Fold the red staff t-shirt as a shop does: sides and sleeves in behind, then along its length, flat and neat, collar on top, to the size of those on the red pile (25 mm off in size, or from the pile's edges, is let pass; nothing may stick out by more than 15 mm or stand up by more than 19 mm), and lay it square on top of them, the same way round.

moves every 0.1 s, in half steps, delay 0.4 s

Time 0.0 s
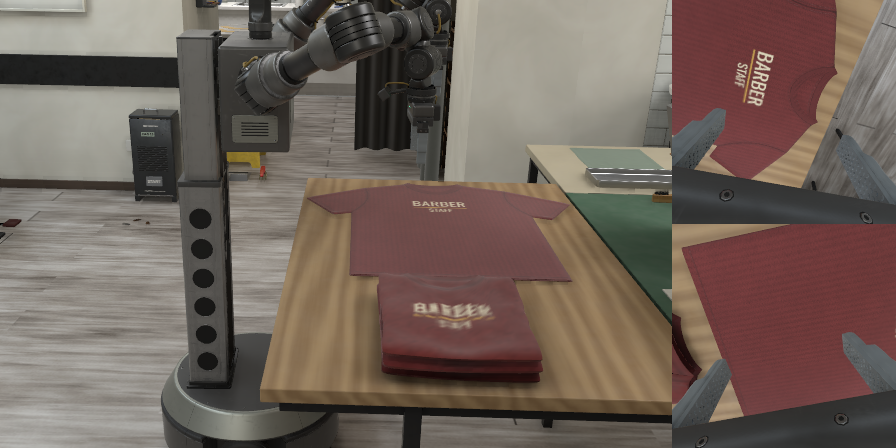C520 R553613673500600500499500600110e512538628 L574593768500600500499500600110e520507810

hold
R500496500 L500496500
R500484500e500484500 L500484500e500484500
R500468500e500468500 L500470500e500468500
R498456500e500458500 L498456500e500456500
R498448500e498452500 L499448502e496454499
R498448500e499452502 L500446500e496454499
R500454500e500456502 L500454500e498458500
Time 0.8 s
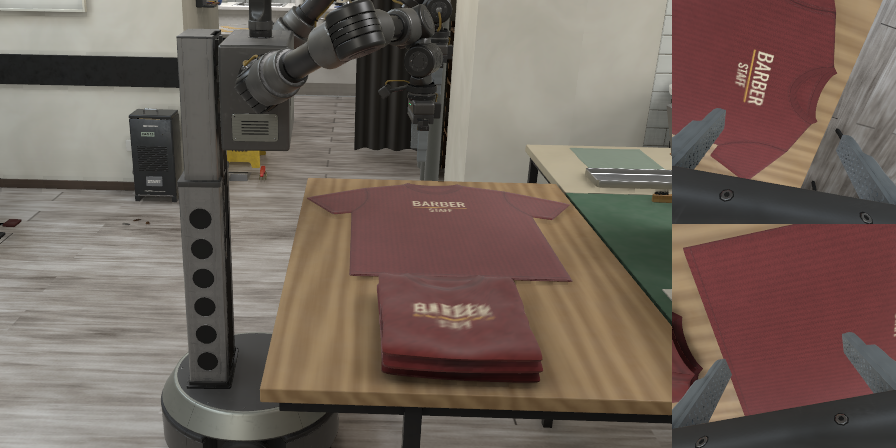C520 R553611673500600500499500600110e512537628 L574591768500600500499500600110e519506810

R500460502e502460500 L500460500e500460500
R500460502e502460500 L500460500e500460500
R500458500e500458500 L500458500e500458500
R500458500e500458500 L498458500e500458500
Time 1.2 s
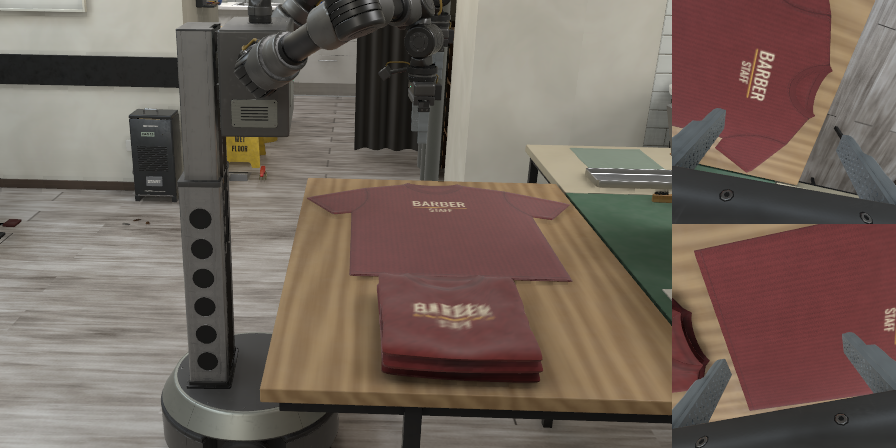C520 R553600673500600500499500600110e512527628 L574580768500600500499500600110e519497809

R500458500e500458500 L499458502e500458500
R500458500e500458500 L500458500e500458500
R500464500e502462500 L500464500e504460501
R500478500e503470497 L500478500e507468502
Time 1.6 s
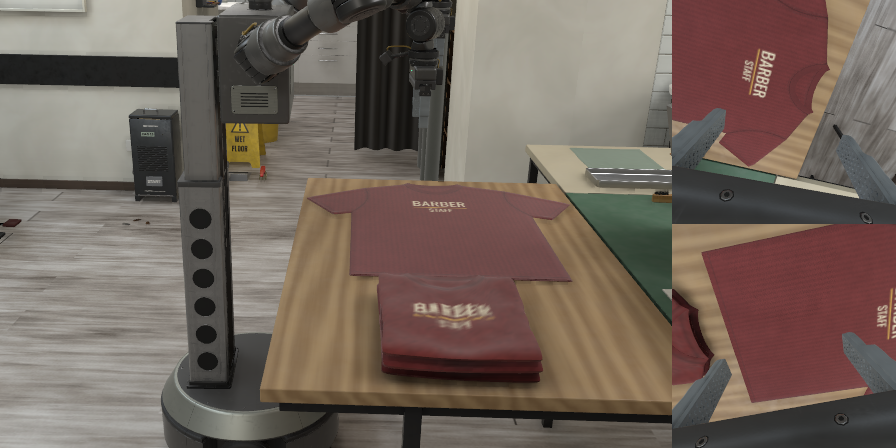C520 R553592673500600500499500600110e512518628 L574571768500600500499500600110e519488809

hold
hold
hold
hold
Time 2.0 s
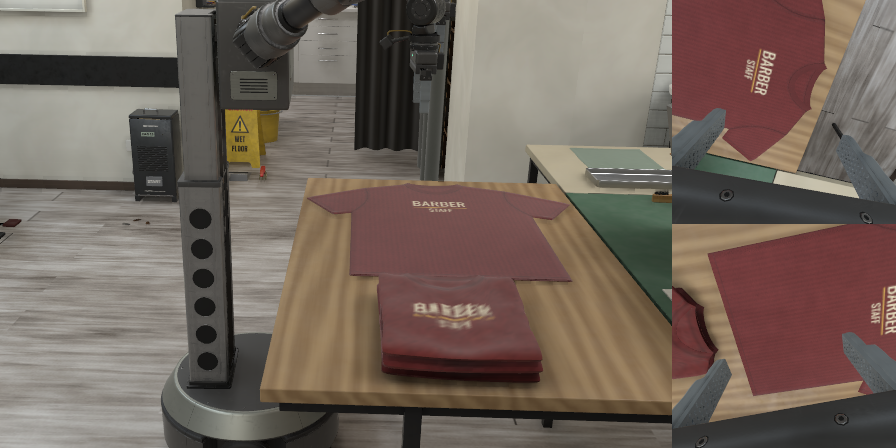C520 R553584673500600500499500600110e512510628 L574563768500600500499500600110e519479810

hold
B498500500
B490500500
B478500500
B465500500
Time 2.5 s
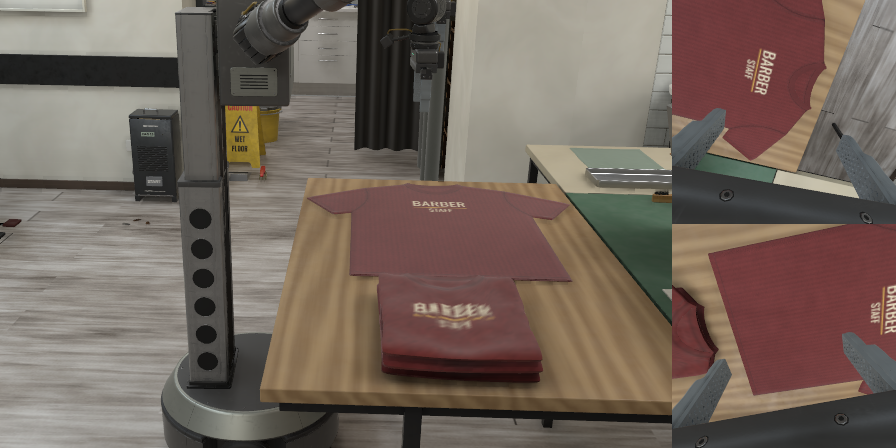C520 R553584673500600500499500600110e512508628 L574563768500600500499500600110e520477810

B454500500
B446500500
B441500500
B437500501
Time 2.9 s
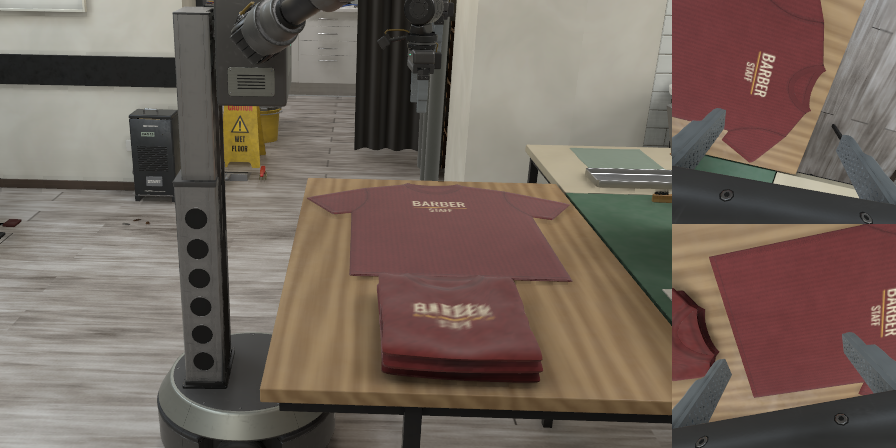C520 R550584673499600500499500600110e508508628 L571564768499600500499500600110e515477810

B438500501
B441500501
B447500500
B456500500
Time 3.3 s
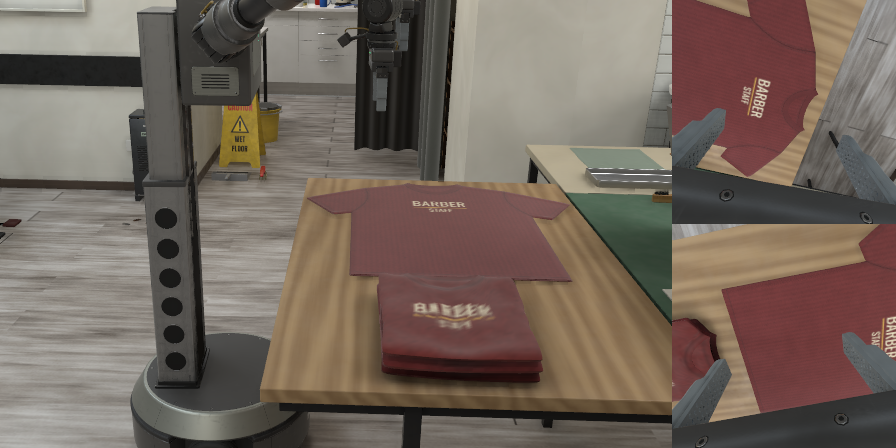C520 R525583673500600500499500600110e485508628 L546563768500600500499500600110e493477810

B467500500
B479500500
hold
hold
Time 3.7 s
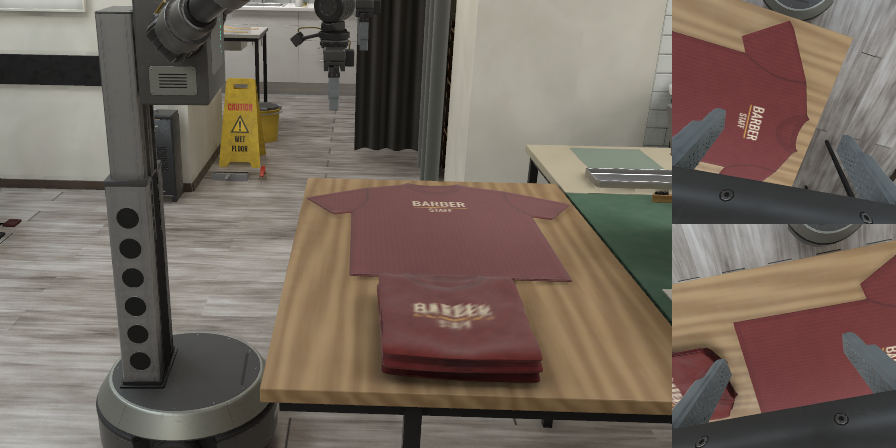C520 R500583673500600500499500600110e460508628 L520563768500600500499500600110e467477810

hold
hold
hold
hold
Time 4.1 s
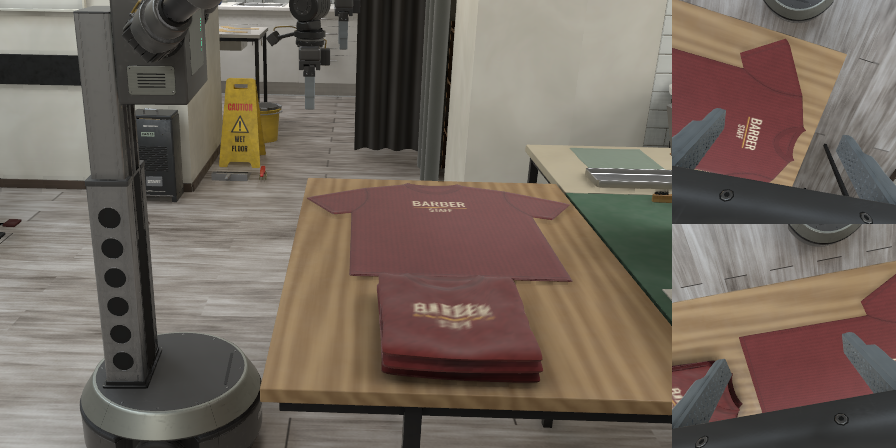C520 R490583673500600500499500600110e450508628 L510562768501600500499500600110e457477810

B500500497
B500500490
B500500480
B500500470
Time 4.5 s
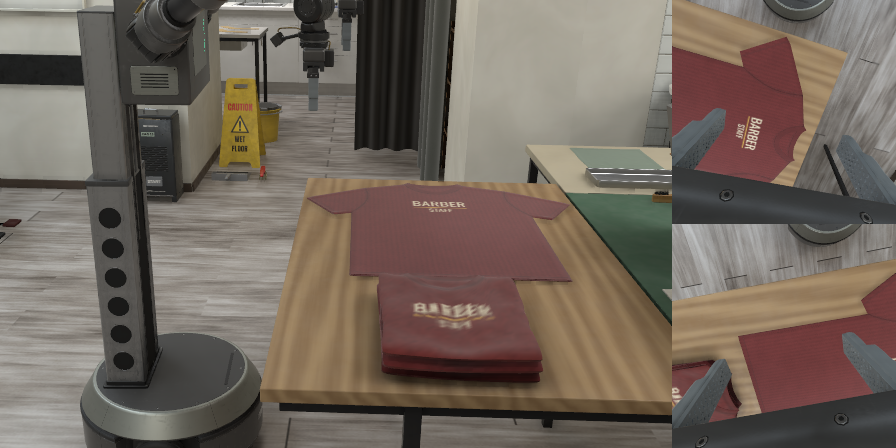C520 R491583673500600500499500600110e450508628 L512563768500600500499500600110e457477809

R495500495 L497498495 B500500460
B500500452
B500500444
B500500437
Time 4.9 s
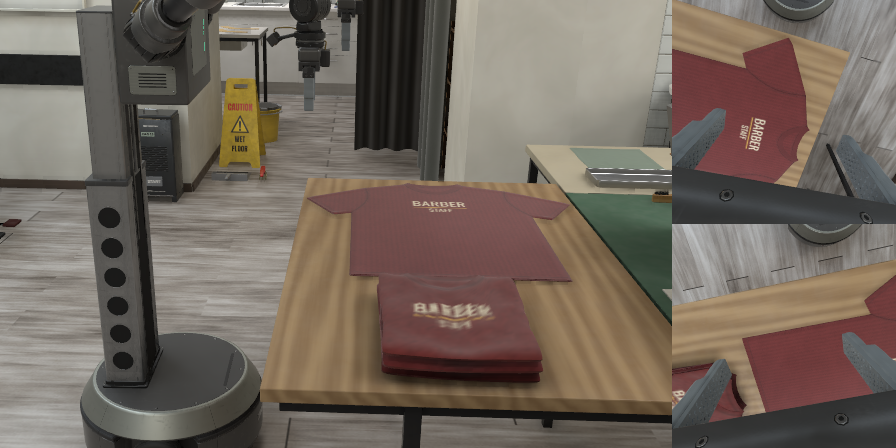C520 R489583670500600500502500600110e446508626 L512563764500600500502500600110e459477807

B500500430
B500500427
R498498499 L498500499 B500500423
B500500421
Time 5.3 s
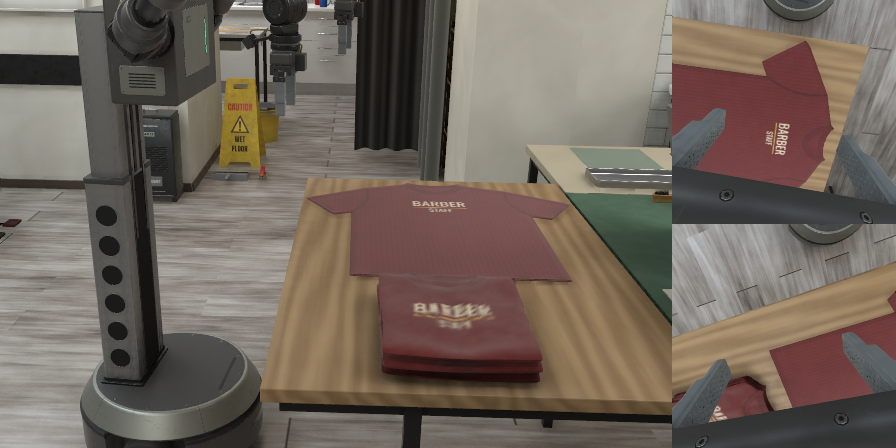C520 R474583655500600500516500599110e427508618 L511563745500600500516500599110e464477795

B500500419
B500500420
R499500502 B500500421
B500500425
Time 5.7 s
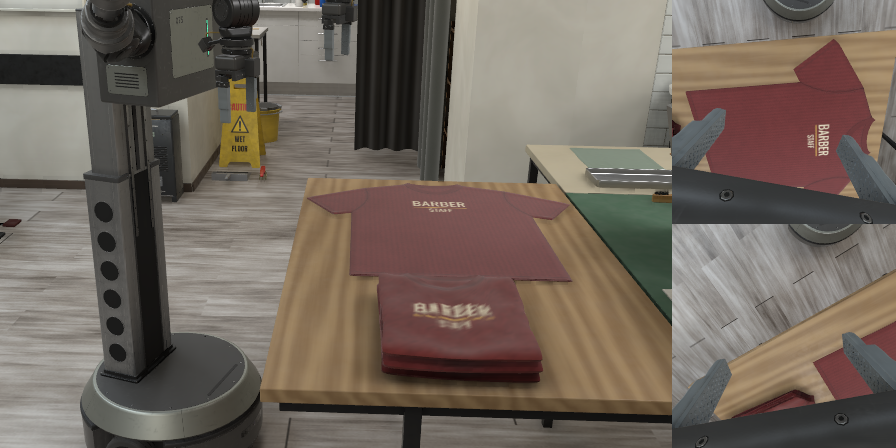C520 R449583637500600500537500593110e394508611 L504563717500600500537500593110e470477776

B500500428
B500500434
B500500440
R502498501 B500500447
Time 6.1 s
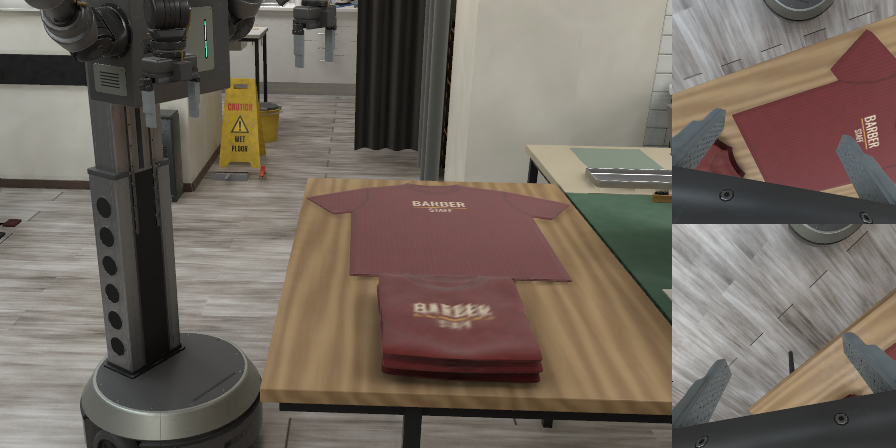C520 R417583624500600500559500581110e358508612 L490563688500600500558500581110e471478754

B500500456
R504498501 B500500465
L503500503 B500500475
R504500501 B500500485
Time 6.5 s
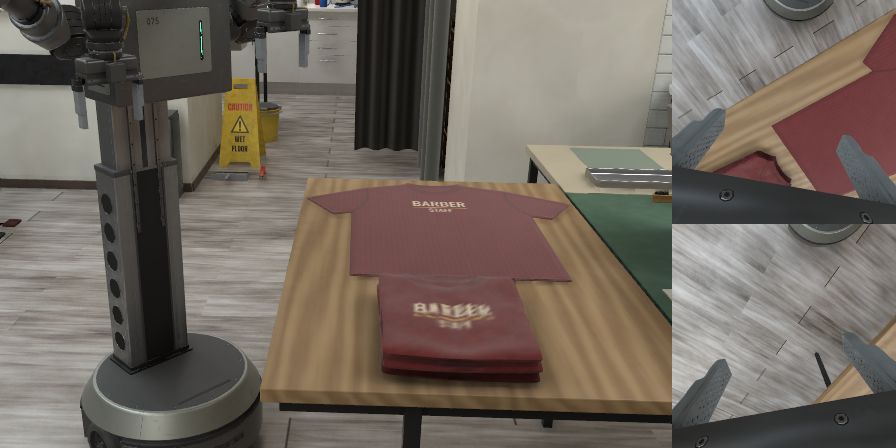C520 R388583619500600500574500567110e328508619 L473563667500600500574500568110e468477735

L505498503
hold
hold
hold
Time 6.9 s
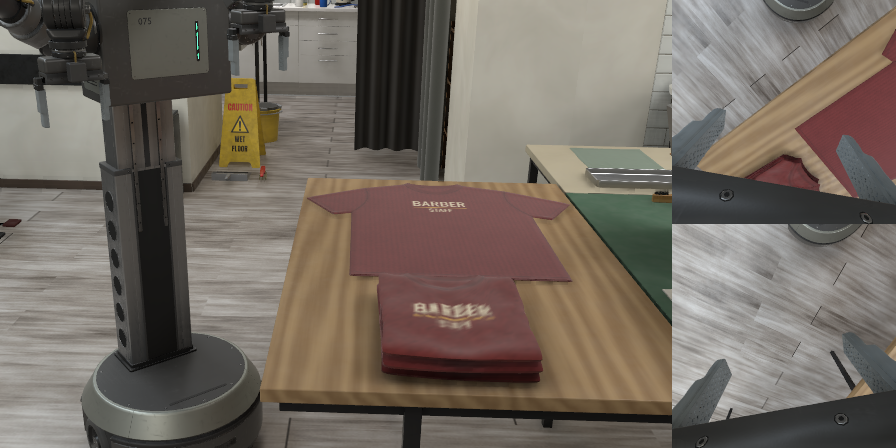C520 R372583619500600500581500559110e313508626 L462563657500600500581500559110e464477726

hold
hold
B504500500
B513500500
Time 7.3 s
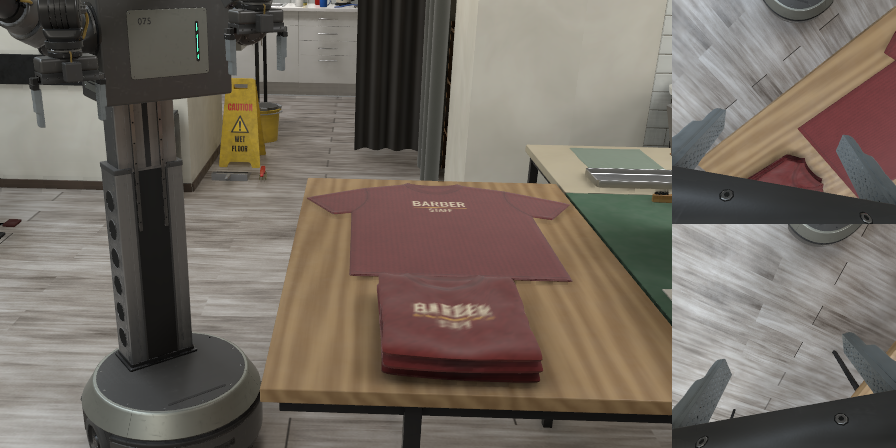C520 R372583619500600500581500558110e311508626 L461563657500600500581500558110e464477725

B525500500
B537500499
B548500499
B555500500
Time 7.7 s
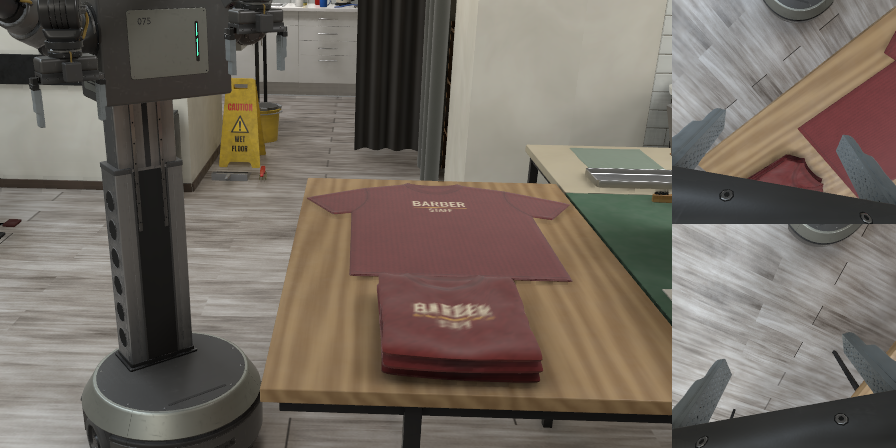C520 R372583619500600500581500558110e312508626 L461563657500600500581500558110e465477725

B560500500
B563500499
B563500499
B559500500
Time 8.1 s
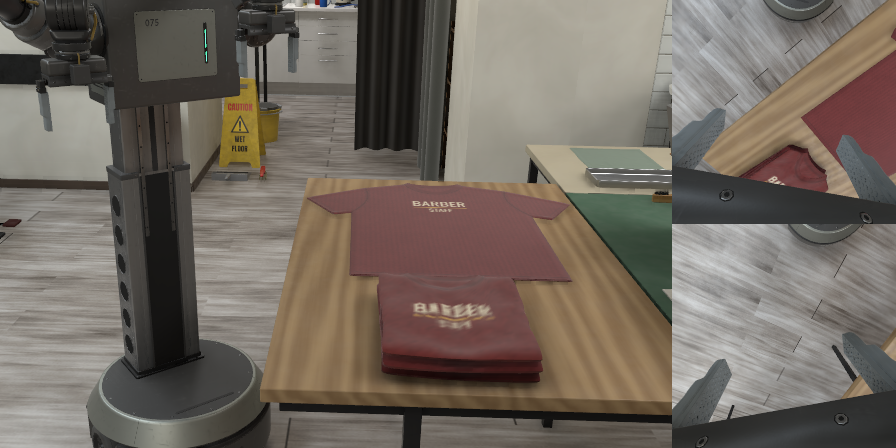C520 R380583607500600500581500558110e320508614 L470563645500600500581500558110e473477712

B553500500
B545500500
B534500500
B523500500
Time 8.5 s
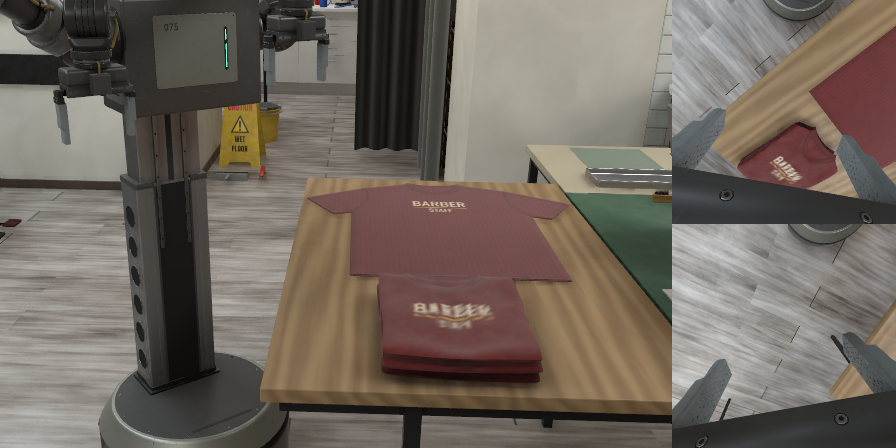C520 R396583584500600500582500558110e336508592 L486563622500600500581500558110e489477690

B510500499
hold
hold
hold
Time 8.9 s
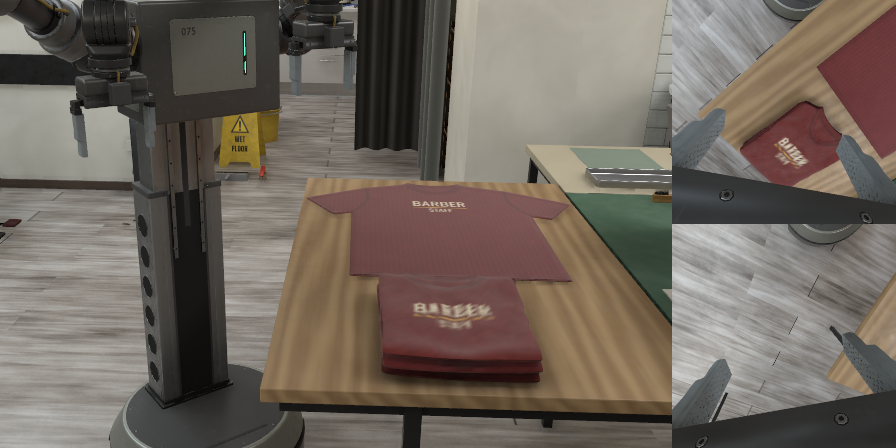C520 R408584567500600501582500558110e347508576 L498563605500600500581500558110e500477674

hold
hold
B500500502
B500500508
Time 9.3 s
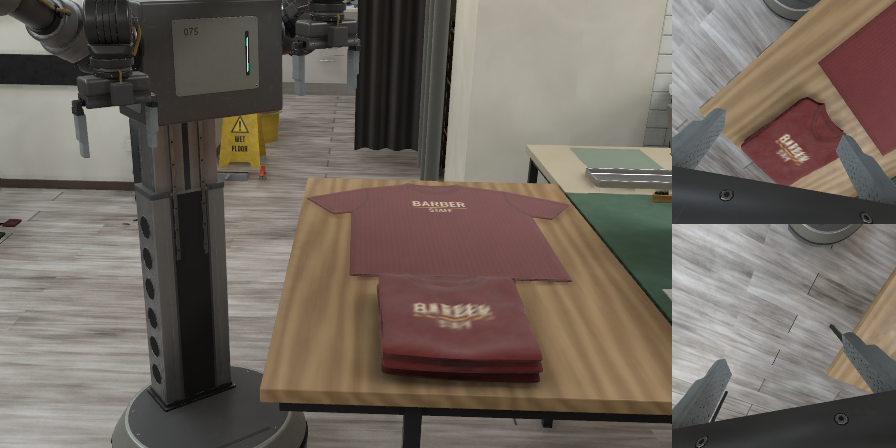C520 R408583566500600500582500558110e349508574 L498563604500600500582500558110e502477672

B500500518
B500500529
B500500539
R506500500 L507502502 B500500548
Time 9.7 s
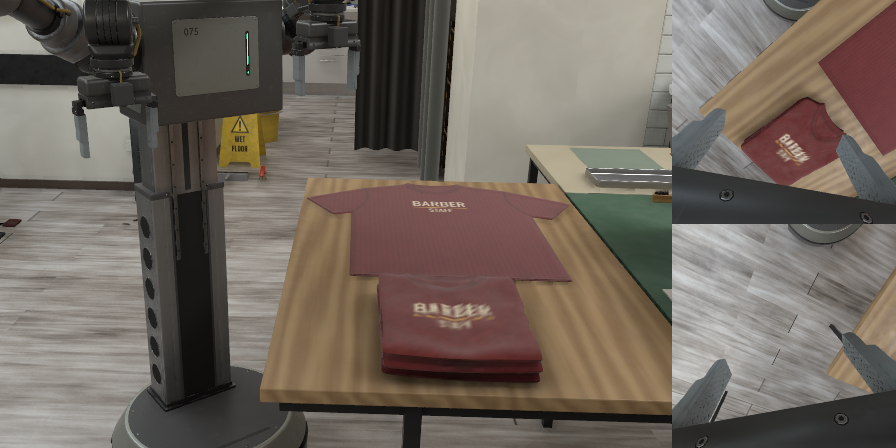C520 R409584566500600500582500558110e349508574 L499563603500600500581500558110e502477672

R506500500 B500500556
B500500563
B500500569
L500498502 B500500574
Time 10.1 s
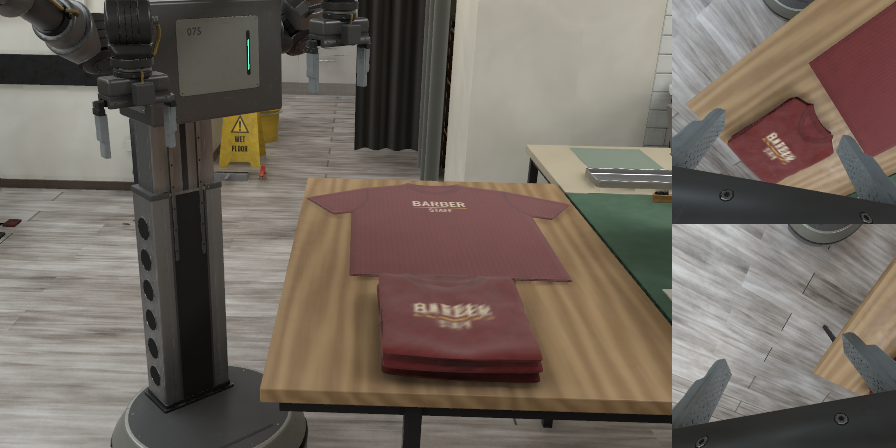C520 R420583566500600500577500564110e360508569 L506563611500600500577500564110e504477679

B500500576
B500500580
L500500502 B500500580
R500498502 B500500579
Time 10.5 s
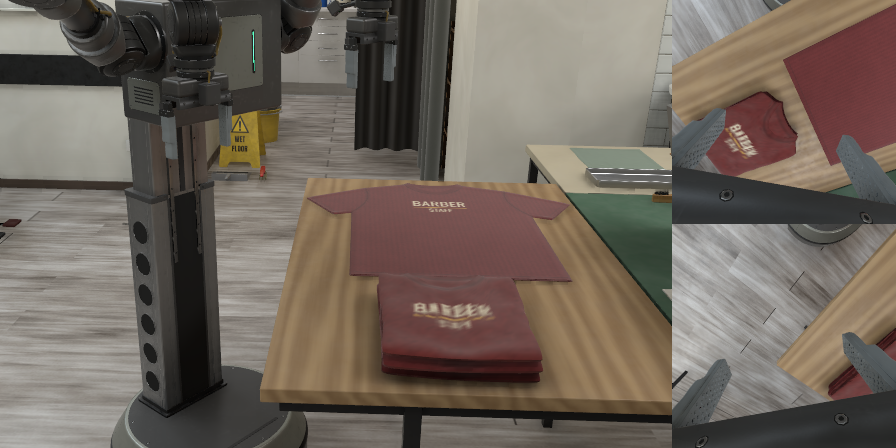C520 R447583569500600500563500577110e387508560 L523563629500600500563500578110e508477696

B500500577
B500500574
B500500569
B500500564
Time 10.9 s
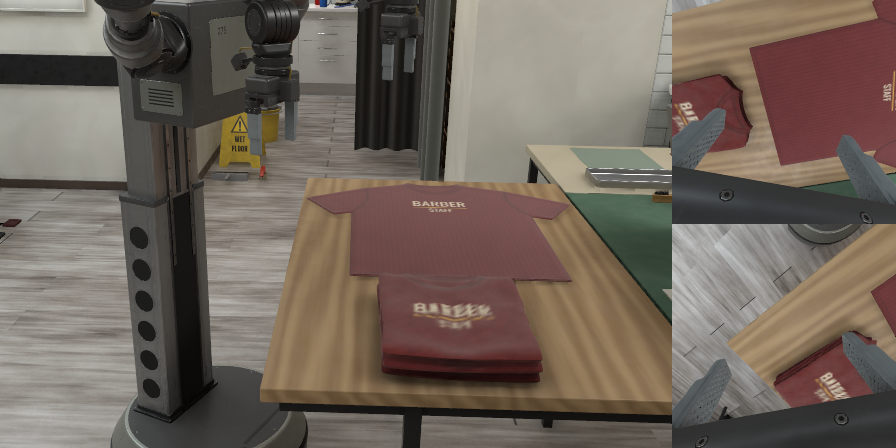C520 R479584580500600500543500590110e423508557 L539563656500600500543500590110e509477718

B500500556
R498500499 B500500548
B500500540
B500500530
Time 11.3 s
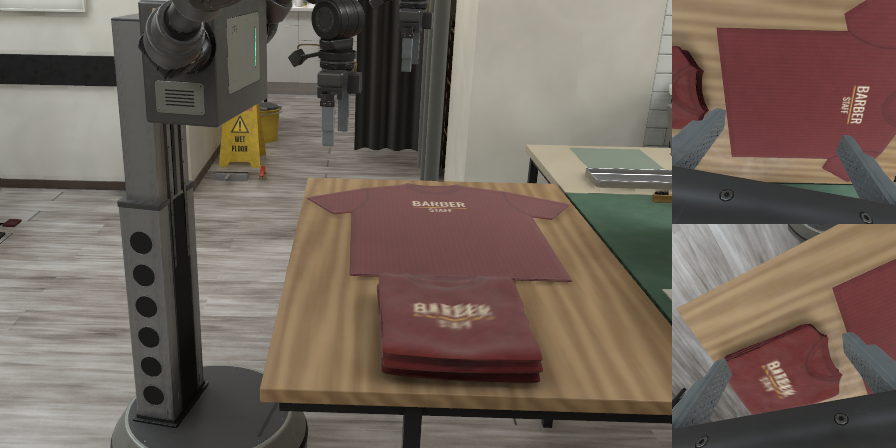C520 R506583597500600500522500598110e456508563 L547563685500600500522500598110e504477738

R498500499 L499500496 B500500519
R497500497 B500500510
R497500497 B506500503
B520500500
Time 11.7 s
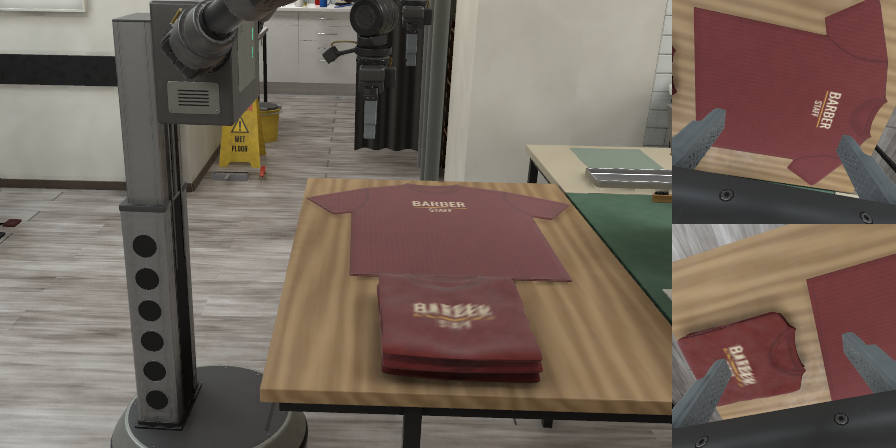C520 R522583612500600500507500600110e478508570 L549563705500600500507500600110e498477751

B535500499
L515506500 B542500499
B541500500
B531500500
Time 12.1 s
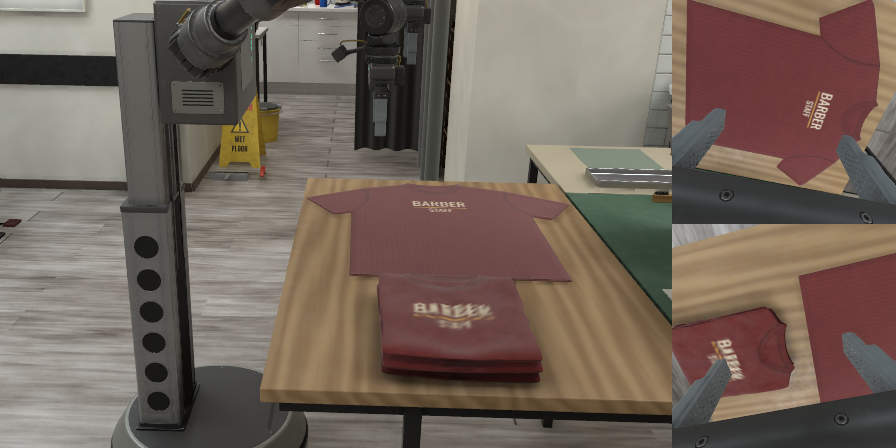C520 R525583616500600500503500600110e484508572 L549563710500600500503500600110e498477754

B516500500
hold
hold
R476492502
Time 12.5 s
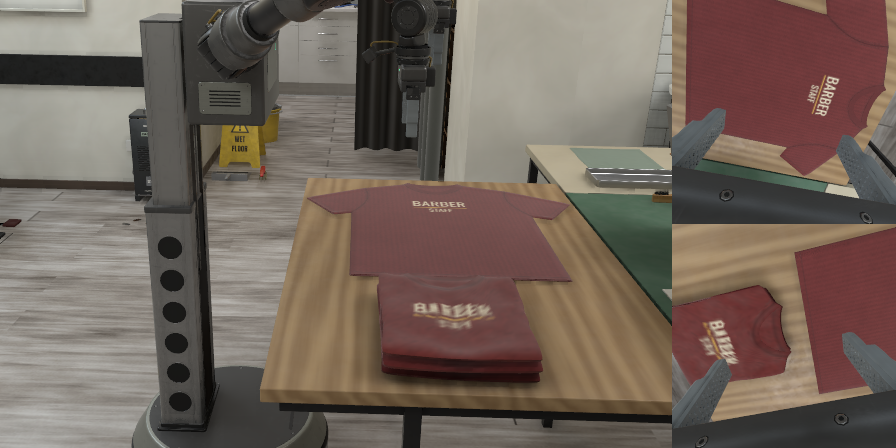C520 R543584615500600500503500600110e500508572 L568563709500600500503500600110e514477753

L494498501
hold
hold
hold
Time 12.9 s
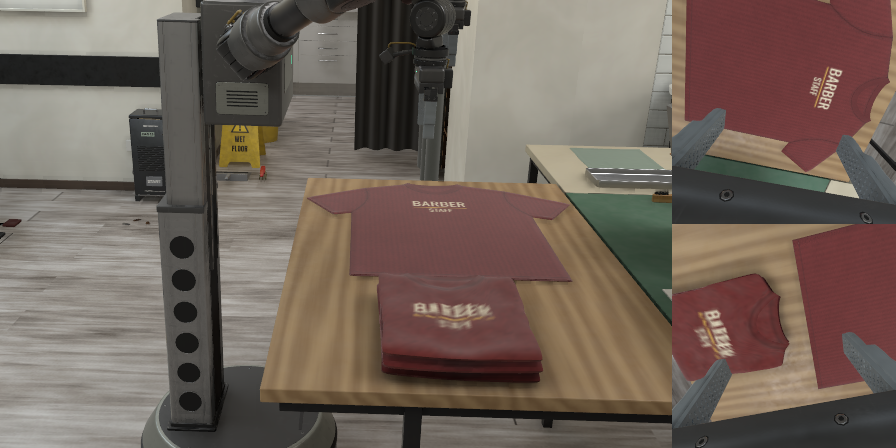C520 R547584615500600500503500600110e503508571 L571563709500600500503500600110e517476754

hold
hold
hold
R501512504500492500500 L498516515500492500500
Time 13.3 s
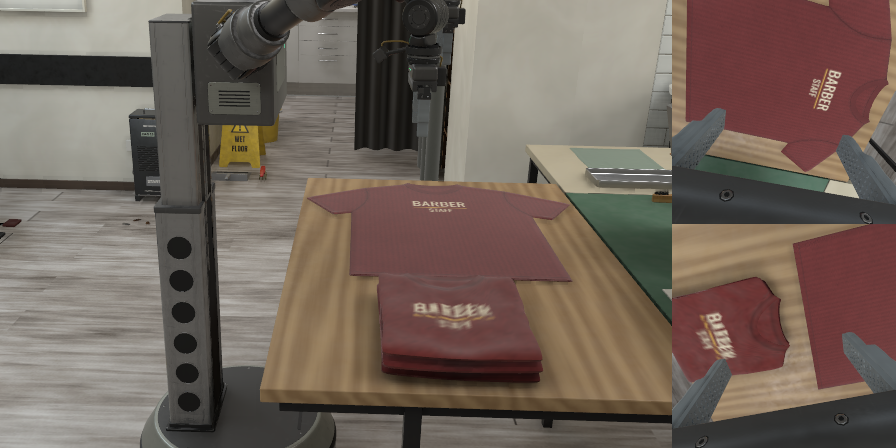C520 R547584615500600500503500600110e504508572 L571563709500600500503500600110e518477753

R506528507500484502495e503498503 L501536529500484502495
R502534510500480502500e503494505 L497546538500480502500
R497532511500478500491e504494507 L488544542500478500491
R491536513500474498500e509504504 L479546549500474498500
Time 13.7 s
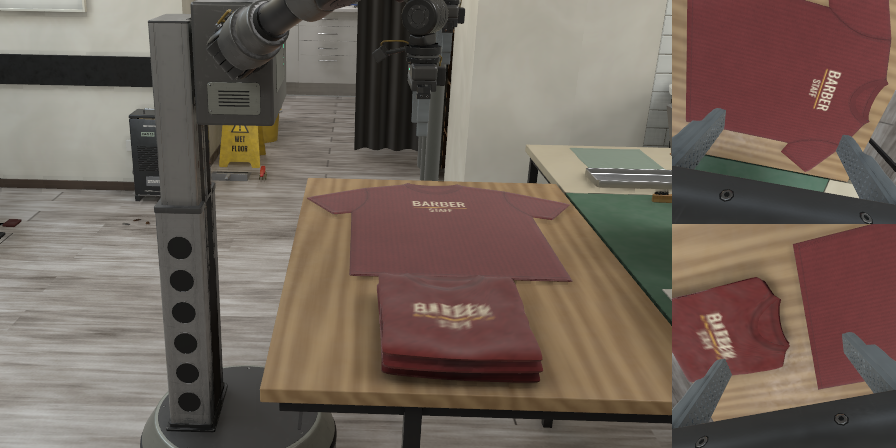C520 R545583615500600500503500600110e504508572 L569562709500600500503500600110e518477753

R491538513500472498496 L480550551500472498496
R495544512500470500500 L483558554500470500500
R497550511500470500495 L485564555500470500495e529528559
R497552513500468500500 L486566557500468500500e541546574
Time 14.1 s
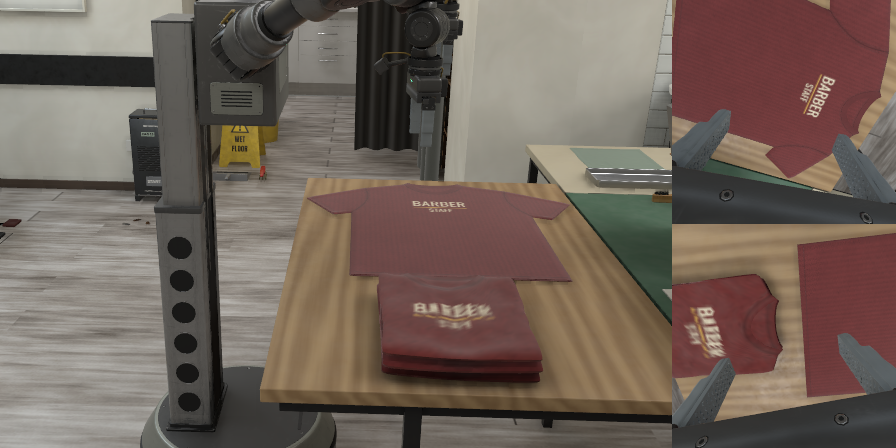C520 R546590616499600500490500599101e505508573 L569571716499600500489500599101e521479760

R494552516500466500495 L481568565500466500495e546560585
R494552516500464500500 L480570567500464500500e540562578
R492552518502464500496 L478570567500464500496e534566576
R494554516502464500500 L480570567500464500500e530572579
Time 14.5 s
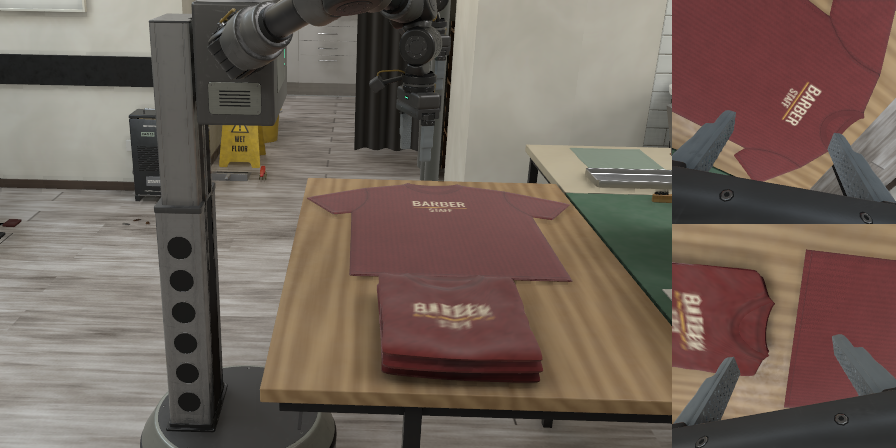C520 R544599619500600500469500595092e508511573 L565583727500600500469500595092e526482771

R493558514500462500495 L480574567500462500495e525576576
R493558514500462500500 L480576567500462502500e519570565
R494556516500464500495 L480574567500464502495e513574567
R494554516500464498500e522542507 L478572567500464500500e505574569
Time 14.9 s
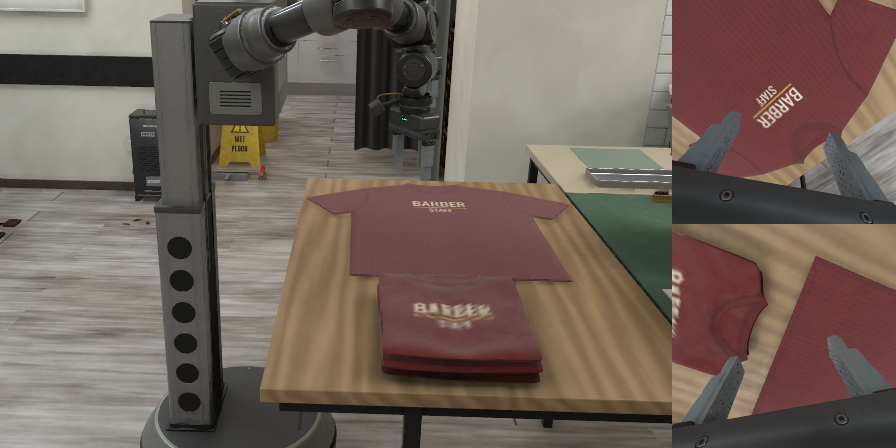C520 R543610622500600500445500584083e513517574 L561598741500600500445500584083e535495788

R492554517500464498495e520552505 L478570567500464498495e498568565
R491552515502464500500e520550505 L479570565502464500500e494574566
R493552514500466500496 L481568563502464500496e491574562
R495552514500466500500 L482568560500466500500e483578564
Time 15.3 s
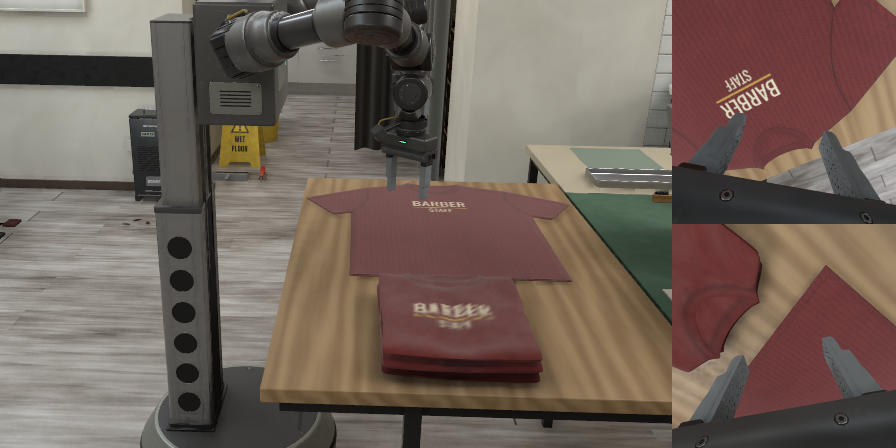C520 R542622625499600500425499566073e519524577 L557614755499600500425500566073e539511804

R495550514500468500497 L482564558500468500497e478570559
R495544512500470500500 L483560556500470500500
R495542512502472500497 L484554551500472500497
R494540510502474500500 L485550547500474500500
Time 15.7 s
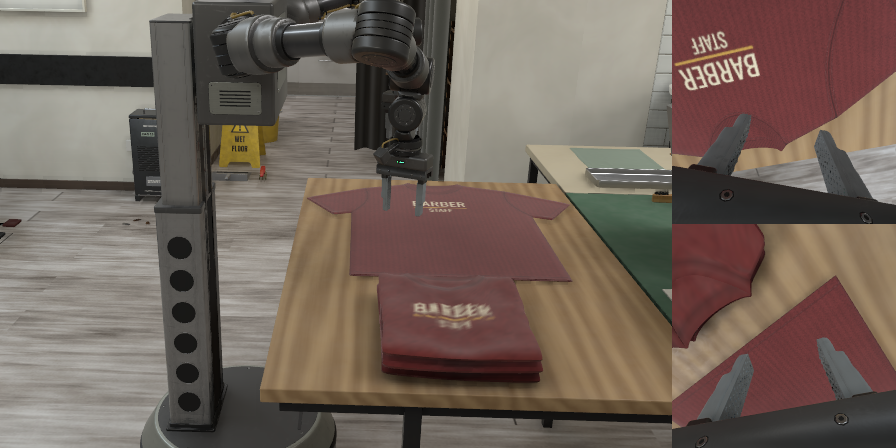C520 R540634628500600500410500544064e523534579 L552628768500600500410500543064e538527818

R496536509500476500497 L486548543502476500497e473554540
R496532509500478498500 L489542538501478498500
R496528509500482498500 L490536535500482498500
R497516505500490500500 L493520522500490500500
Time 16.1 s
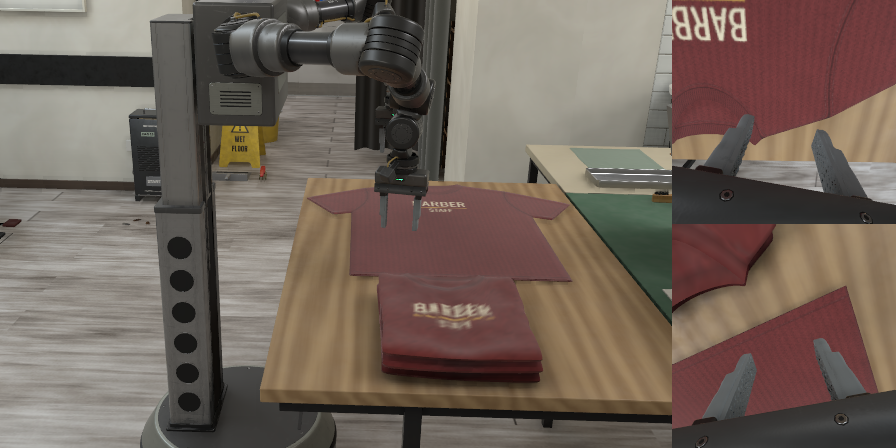C520 R539644631500600500403500522058e527541581 L549641780500600500403500522058e533539829

hold
L500500498
hold
hold
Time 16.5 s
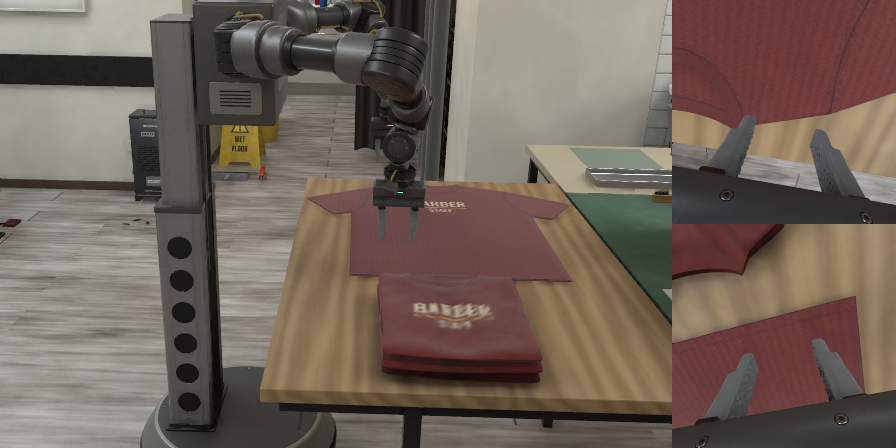C520 R538651633500600500400500507055e529546584 L546650789500600500400500506055e528548836

hold
R500498502
R502498501 L502498500
hold
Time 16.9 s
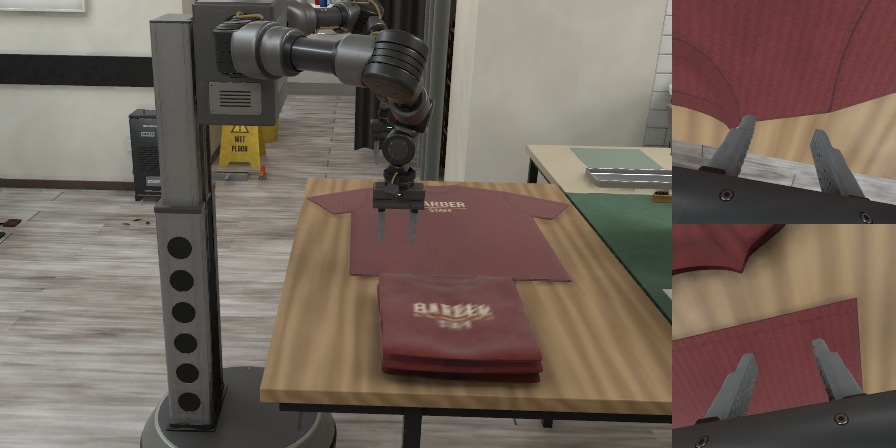C520 R538652633500600500400500505055e529547584 L546651789500600501400500505055e527549837

hold
hold
R500506500 L500508500
R500514500e499518496 L500514500
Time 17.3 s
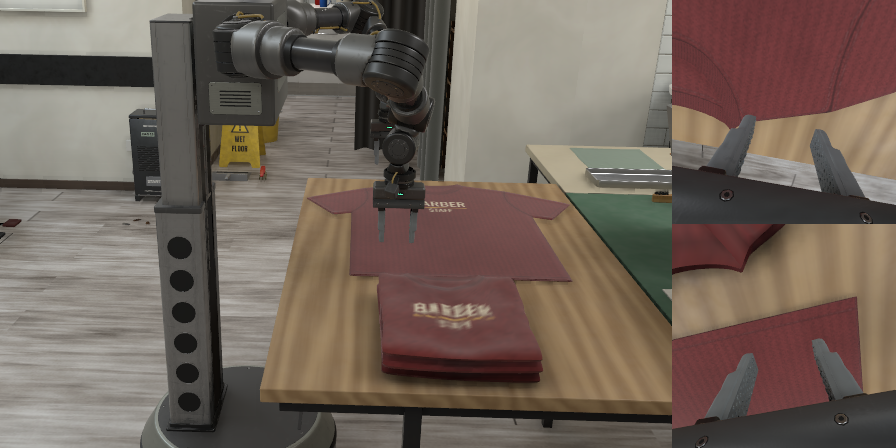C520 R539651633500600500400500505055e529547584 L546651790500600501400500505055e527549836

R500522500e497528497 L500520500
R502524500e497530497 L502522500
R502526500 L502526500
R502528500500498498500 L502528500
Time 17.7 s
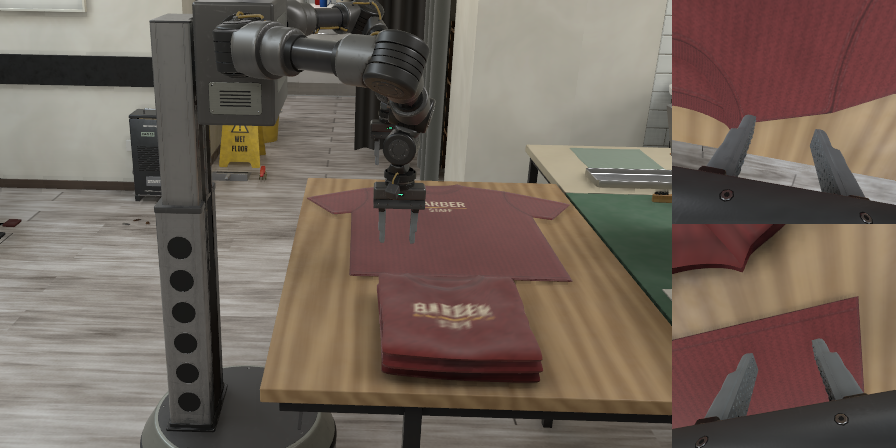C520 R539652633500600500400500505055e529547584 L546652790500600501400500505055e527549836

R502528500 L502530500
R502530500 L502530500498498499500
R502530500 L502528500
R502530500 L502528500
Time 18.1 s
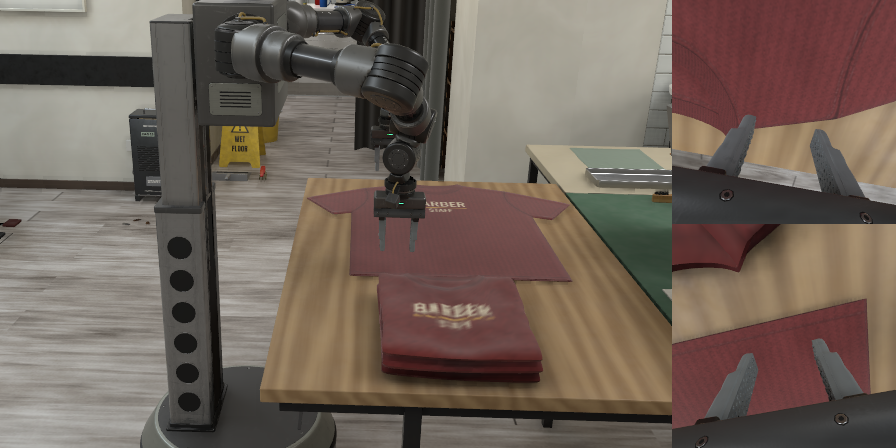C520 R539657633500600500400500505055e529553584 L547657790500600501400500505055e528552835

R500526500 L502528500
R502524500 L500526500
R502522500 L500520498
R500518498 L500516500
